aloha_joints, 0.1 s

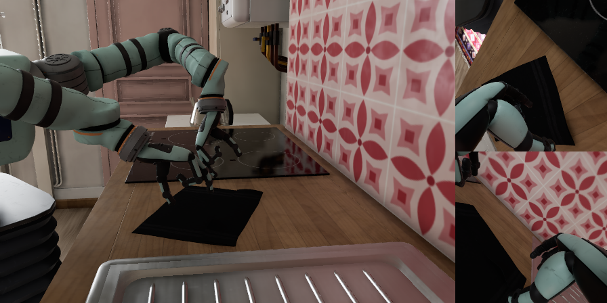R joints 113 14 -98 84 -152 52 -102, 511 213 73, 26 20 -95, 75 57 33, 40, tips 12 3 104, 13 76 105, 5 37 62. L joints 82 103 -80 116 125 -70 -80, 445 396 73, 55 31 -78, 36 75 55, 39, tips 13 -4 104, 13 -75 105, 5 -36 62. Torso joints 234. Camera 955 -233 323, -60 75 -27, 78 62 0
[1.438, 1.798, -1.403, 2.025, 2.180, -1.221, -1.390, 0.49, 0.013, -0.004, 0.104, 0.013, -0.075, 0.105, 0.005, -0.036, 0.062, 1.978, 0.236, -1.716, 1.465, -2.649, 0.903, -1.778, 0.50, 0.012, 0.003, 0.104, 0.013, 0.076, 0.105, 0.005, 0.037, 0.062, 0.234]

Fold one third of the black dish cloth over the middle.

[1.450, 1.790, -1.401, 2.027, 2.178, -1.239, -1.216, 0.50, 0.013, -0.003, 0.104, 0.013, -0.076, 0.105, 0.005, -0.036, 0.062, 1.990, 0.236, -1.719, 1.475, -2.626, 0.925, -1.783, 0.51, 0.013, 0.003, 0.104, 0.013, 0.076, 0.105, 0.005, 0.037, 0.062, 0.234]
